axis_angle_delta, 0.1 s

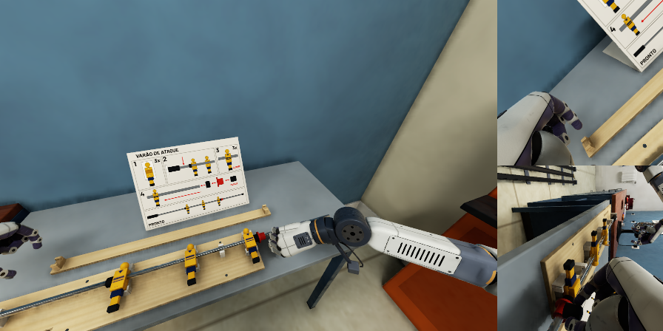R 417 -135 84, 65 30 -70, -42 91 0, 8, tips 15 31 124, 15 62 125, 7 44 67, -10 41 60, -22 40 54. L 401 486 174, 0 0 -100, -100 0 0, 32, tips 15 -14 124, 15 -79 125, 6 -43 74, -10 -41 66, -21 -39 60. Base. Camera 137 -12 574, 81 -11 -57, -13 -99 0

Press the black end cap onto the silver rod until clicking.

right position: -0.1 -0.3 0.1; rotation: -0.10 0.61 -0.79 1.3; gripper: 0.4; thumb: 0.0 0.3 0.0; index: 0.0 -0.3 -0.1; middle: 0.0 -0.1 0.3; ring: 0.0 0.0 0.2; little: 0.1 -0.1 0.2
left position: 0.0 0.0 0.0; gripper: 3.2; thumb: 0.0 0.0 0.0; index: 0.0 0.0 0.0; middle: 0.0 0.0 -0.1; ring: 0.0 0.0 0.0; little: 0.0 0.0 0.0
base: 0.0 0.0 0.0
